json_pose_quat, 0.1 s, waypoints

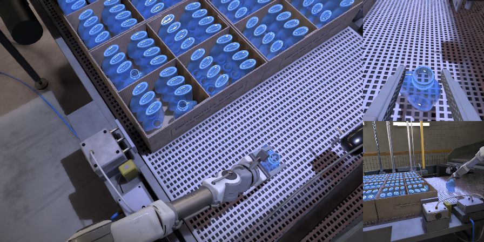R 887 -98 738, 84 -1 -54, -1 -100 0, 56. Camera 511 -175 1622, 22 36 -91, 82 -57 -2
{"arm": {"position": [0.887, -0.098, 0.738], "rotation": [0.002, 0.878, -0.005, 0.479], "gripper": 0.056}}

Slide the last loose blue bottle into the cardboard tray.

{"arm": {"rotation": [0.005, 0.878, -0.009, 0.479], "gripper": 0.022}}
